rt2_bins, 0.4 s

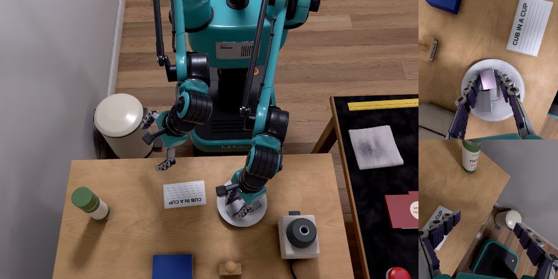R 622 -283 139, 0 -54 -84, -92 -34 22, 116. L 768 -48 36, 14 -22 -97, -85 -52 0, 42. Camera 1032 -101 1040, -43 -2 -90, 2 100 -3

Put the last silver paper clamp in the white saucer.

0 128 128 128 128 128 128 0 117 131 157 128 128 128 75
